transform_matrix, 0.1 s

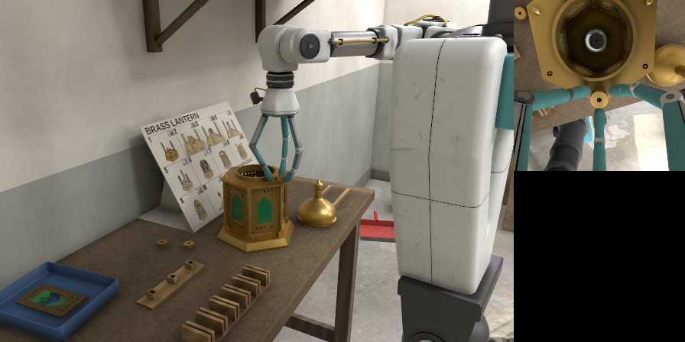R 440 -244 178, 0 0 -100, -63 -78 0, 29, tips 0 -21 199, 18 11 199, -18 10 199. Base. Camera -82 499 511, 59 -74 -33, -79 -62 -1
matrix: 0.776 -0.631 -0.004 0.440 -0.631 -0.776 -0.001 -0.244 -0.002 0.003 -1.000 0.178; gripper: 0.029; thumb: 0.000 -0.021 0.199; index: 0.018 0.011 0.199; middle: -0.018 0.010 0.199
base: 0.000 0.000 0.000

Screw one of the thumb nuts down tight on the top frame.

matrix: 0.825 -0.565 -0.005 0.440 -0.565 -0.825 0.000 -0.243 -0.004 0.003 -1.000 0.178; gripper: 0.028; index: 0.018 0.010 0.199; middle: -0.017 0.010 0.199
